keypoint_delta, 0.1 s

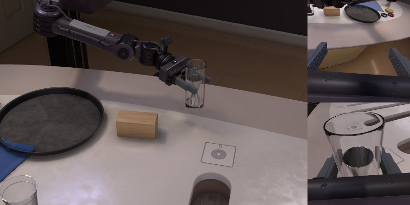R 127 740 1147, 75 18 -64, -65 0 -76, 62. L 157 619 1729, -59 28 -75, -80 -10 59, 110. Camera 1830, -1 57 82, 100 2 0

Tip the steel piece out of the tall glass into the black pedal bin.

R499500501495499491507499506 L499500501501499499501499499
